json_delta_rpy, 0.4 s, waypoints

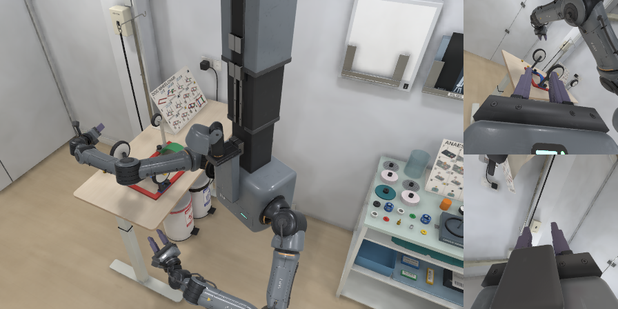R 302 -804 1191, -69 -68 -23, 67 -51 -53, 42. L 390 -138 1070, -11 -98 15, -85 17 49, 36. Base. Camera 687 693 2228, -49 -57 -66, -76 65 -1

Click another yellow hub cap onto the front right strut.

{"right": {"position": {"x": 0.3, "y": 1.9, "z": -1.2}, "rotation": {"roll": 0.1, "pitch": -0.1, "yaw": 0.1}}, "left": {"position": {"x": 0.3, "y": 2.2, "z": -0.2}}, "base": {"forward": -3.9, "left": -17.3, "turn_left": 1.3}}
